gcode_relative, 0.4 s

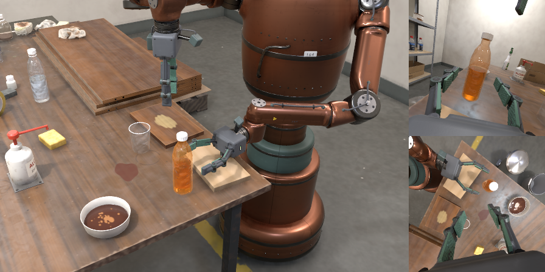R 633 -323 290, -1 1 -100, 100 7 -1, 64. L 667 -248 92, 82 -57 0, -57 -82 0, 100. Camera 1652 -14 857, -81 -17 -56, -21 98 2

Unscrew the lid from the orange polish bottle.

T1 G91 G1 X35.1 Y27.6 Z-17.5 A-0.3 B-0.1 C-14.4 S54.3
T2 G91 G1 X16.8 Y-11.5 Z-1.5 A0.0 B0.0 C0.0 S87.8
